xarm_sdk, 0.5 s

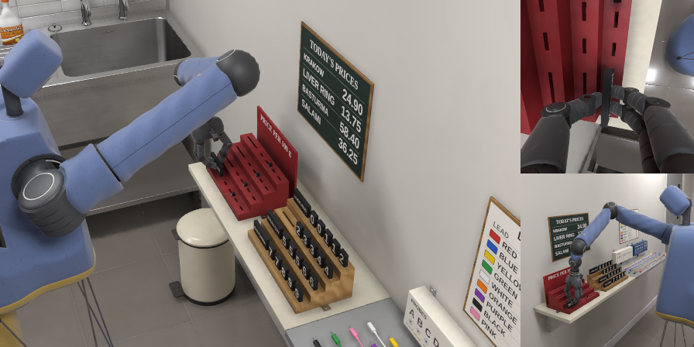R 691 191 70, 20 -3 -98, -98 8 -20, 8, tips 0 -17 176, 15 14 177, -15 14 177. Base. Camera -111 -1680 1449, 38 72 -58, 89 -46 1
arm.set_servo_cartesian([690.8, 190.8, 69.9, -168.5, -0.7, -94.7])
arm.set_gripper_position(45)
arm.move_thumb(0.0, -16.9, 176.0)
arm.move_index(15.2, 13.6, 177.1)
arm.move_middle(-15.2, 13.6, 177.2)
base.move(0.0, 0.0, 0.0)

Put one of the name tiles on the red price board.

arm.set_servo_cartesian([687.9, 191.1, 63.7, -155.8, -0.6, -94.8])
arm.set_gripper_position(0)
arm.move_thumb(0.0, -10.9, 174.0)
arm.move_index(15.2, 8.6, 175.9)
arm.move_middle(-15.2, 7.6, 175.2)
base.move(-0.1, 0.2, 0.0)
